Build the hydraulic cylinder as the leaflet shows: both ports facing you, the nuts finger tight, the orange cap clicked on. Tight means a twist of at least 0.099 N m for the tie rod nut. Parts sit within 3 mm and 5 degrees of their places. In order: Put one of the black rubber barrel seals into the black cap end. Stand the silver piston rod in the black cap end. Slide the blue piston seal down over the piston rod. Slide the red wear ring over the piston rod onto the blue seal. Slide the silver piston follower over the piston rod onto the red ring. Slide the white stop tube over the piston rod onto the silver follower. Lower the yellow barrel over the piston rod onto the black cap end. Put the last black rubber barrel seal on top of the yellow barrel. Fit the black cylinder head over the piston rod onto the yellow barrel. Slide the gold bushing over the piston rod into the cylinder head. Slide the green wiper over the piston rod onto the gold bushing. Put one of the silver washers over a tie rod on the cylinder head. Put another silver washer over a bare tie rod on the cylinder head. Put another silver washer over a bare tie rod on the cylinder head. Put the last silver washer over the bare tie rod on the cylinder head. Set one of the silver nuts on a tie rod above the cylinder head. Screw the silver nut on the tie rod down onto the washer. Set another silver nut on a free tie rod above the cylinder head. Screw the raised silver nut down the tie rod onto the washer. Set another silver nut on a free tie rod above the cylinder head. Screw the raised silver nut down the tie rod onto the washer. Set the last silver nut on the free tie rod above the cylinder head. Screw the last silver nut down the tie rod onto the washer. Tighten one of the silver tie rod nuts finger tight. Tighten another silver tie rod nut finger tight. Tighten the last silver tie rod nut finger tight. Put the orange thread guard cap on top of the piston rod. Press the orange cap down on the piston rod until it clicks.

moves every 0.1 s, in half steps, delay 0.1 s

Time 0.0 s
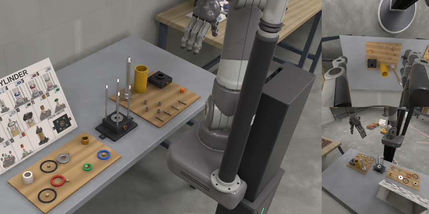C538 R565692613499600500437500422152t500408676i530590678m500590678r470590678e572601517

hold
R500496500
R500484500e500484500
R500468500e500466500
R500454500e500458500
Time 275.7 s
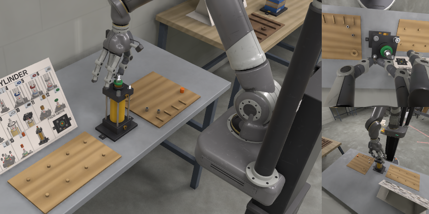C538 R483715576498600498438497421007t500484675i530595677m500514678r470595676e546593522

hold
hold
hold
hold
R502504501497500503500
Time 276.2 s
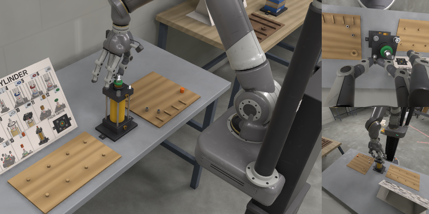C538 R483715576498600498438497421007t500484675i530595677m500514678r470595676e546593522

R503508503496500505500
R503508503496500502500
R502508501
R500510500499500502500
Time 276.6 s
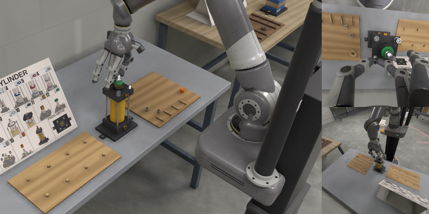C538 R483717577496600496438494421007t500484675i530595677m500514678r470595676e547594524

R500510500
R500508500
R500508500
R500506500
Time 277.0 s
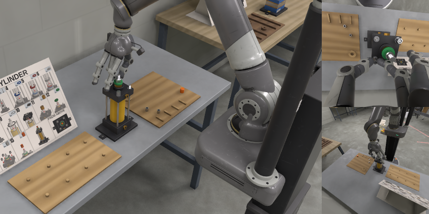C538 R483719576495600495438493422007t500484675i530595677m500514678r470595676e546594525

hold
hold
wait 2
R498502499507508495500t500511497m500482492
R497502497510520490500t500511496m500481491
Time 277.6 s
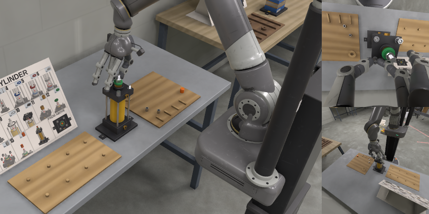C538 R483719577495600496438494422007t500484675i530595677m500515678r470595676e546594525

R497502497506552492500
R497502500503584497500
R499502502501596498500
R500502503500600500500
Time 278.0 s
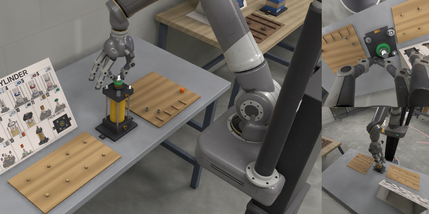C538 R483719576500600501409500459007t500483676i530595677m500514678r470595676e542595520

R500502503500598500500
R500502503500598500500
R500500503500600500500e476508473
R502500504500594500500t500509497m500486495
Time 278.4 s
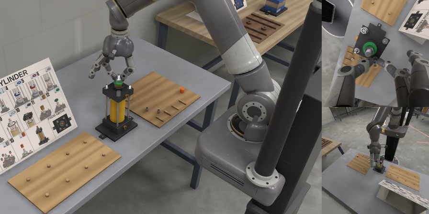C538 R482719576500600501406500535007t500483676i530595677m500514678r470595676e538596516

R502502504500558500500t500503499m500495498
Rt500499500m500501500
Rt500498500m500502500
Rt500497500m500503500
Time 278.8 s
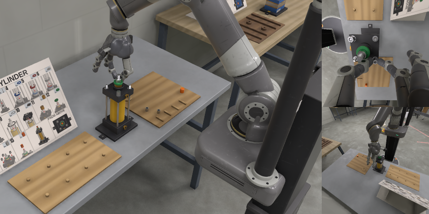C538 R482719576500600500425500566010t500482676i530595677m500515678r470595676e535597512

R500500500t500496500m500503500
Rm500503500
Ri500510495r500510495
Ri500517491r500519490
Ri500517490m500501500r500520488
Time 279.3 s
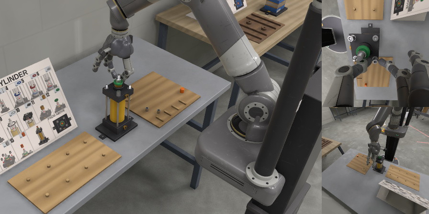C538 R482720577500600500424500565018t500478676i530600674m500519678r470601674e535597512

Ri500514490r500514490
Ri500511492r500510492
Ri500511491r500511490
Rr500510492
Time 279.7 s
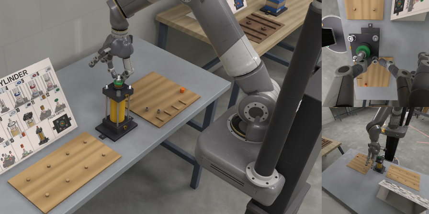C538 R482720577500600500424500565018t500478676i530619662m500520678r470617663e535597512

Ri500504496r500505496
Ri500502498r500504496
R500502500
R500502500500494500500r500502498
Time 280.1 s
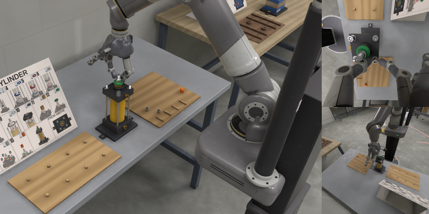C538 R482720577500600500424500565019t500478676i530624657m500520678r470622659e535597512

R500500500500456500500r500504496
R500498500500414500500
R500500497500398500500
R500500497500396500500
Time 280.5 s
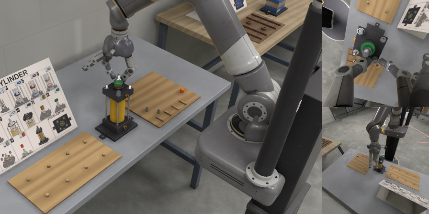C538 R482720577500600501403500526019t500477676i530624657m500520678r470622660e537596515

R498500499500394500500
R500500500500394500500t500505500m500496500r500503497
R503500500500396500500t500506500m500495500e516496515
R501500498500412500500t500506500m500495500
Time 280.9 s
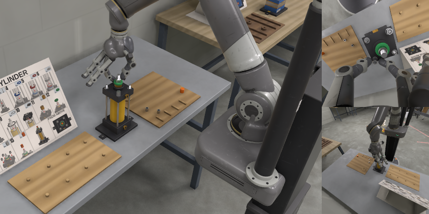C538 R483720576500600501416500446015t500479676i530624657m500518678r470621660e542595521

R498500499500488500500t500506500m500499500
R500500500500568500500t500505498i500500501m500495498r500503497
R497502500500600500500t500509495i500495505m500486494r500500499
R497502500500606500500t500513493i500493506m500478490r500497503
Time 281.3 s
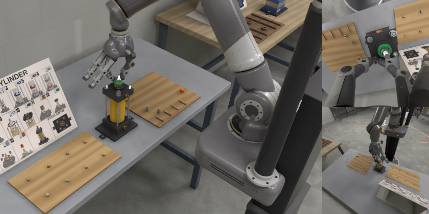C538 R483720576500600501411500454009t500483677i530625657m500516678r470620661e542595521

R500500500500606500500t500514494i500491508r500494505
R500498500500604500500t500511496m500485494
R499498502500604500500t500503499i500503498m500495498r500501500e476508473
R499498502500590500500t500499500i500507494m500501500r500504497
